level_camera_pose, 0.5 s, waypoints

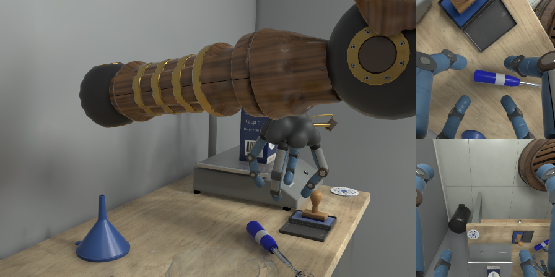R 755 -6 1073, 0 100 0, -96 0 -29, 195, tips 0 -110 179, 109 0 179, 0 109 179, -109 0 179. L 179 291 967, -6 99 11, 92 10 -38, 85, tips 0 52 179, 53 0 179, 0 -53 179, -53 0 179. Camera 422, 0 19 98, 100 -2 0
R689498518500600500404500471195t500500500i500500500m500500500r500500500 L545573492494599511592510462085t500500500i500500500m500500500r500500500

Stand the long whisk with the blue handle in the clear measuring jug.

L532586483500600500588500452085
